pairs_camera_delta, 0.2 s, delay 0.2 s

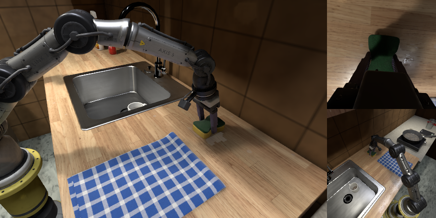R 153 56 620, 23 73 65, 52 47 -71, 48. Camera 1320, 0 -83 -56

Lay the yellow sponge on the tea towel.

position x=-14 y=-12 z=+20 rotation rx=+0.2 ry=-0.2 rz=+0.1 grip=-1
